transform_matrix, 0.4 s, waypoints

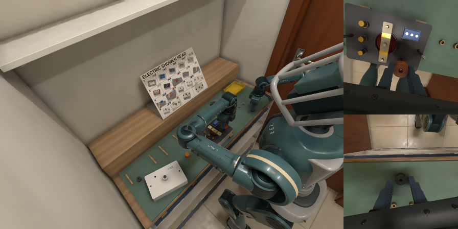R 346 -348 49, 0 0 -100, -21 98 0, 35. L 363 -34 133, 0 0 -100, 0 -100 0, 29. Base. Camera 48 534 936, 56 -38 -74, -66 -74 -13
right matrix: -0.978 -0.207 0.000 0.346 -0.207 0.978 0.003 -0.348 -0.001 0.003 -1.000 0.049; gripper: 0.035
left matrix: 1.000 -0.004 -0.003 0.363 -0.004 -1.000 -0.002 -0.034 -0.003 0.002 -1.000 0.133; gripper: 0.029
base: 0.000 0.000 0.000

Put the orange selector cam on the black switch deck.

left matrix: 1.000 -0.004 -0.002 0.363 -0.004 -1.000 -0.001 -0.035 -0.002 0.001 -1.000 0.106; gripper: 0.000
